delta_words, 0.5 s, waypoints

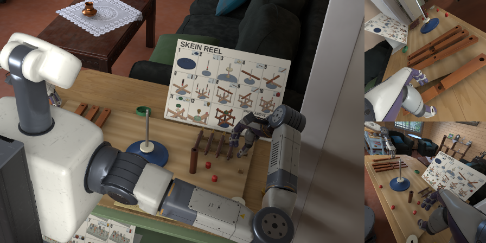R 219 997 1091, -33 94 -8, -25 0 97, 30, tips 14 24 125, 24 69 126, 7 69 125, -10 40 66, -22 39 59. L -446 1167 1451, -7 100 -2, -100 -7 5, 63, tips 15 -5 125, 24 -82 126, 6 -83 126, -10 -40 66, -22 -39 60. Base. Camera 1928, 4 64 77, 100 -6 0

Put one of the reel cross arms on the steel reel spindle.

R right 0 open 1t500500500i500501500r500500500l501500500 L right 1 down 19 away 1 tipaway 0 close 27t500483500i500512500m500512500r500500500l500500500 B500500500
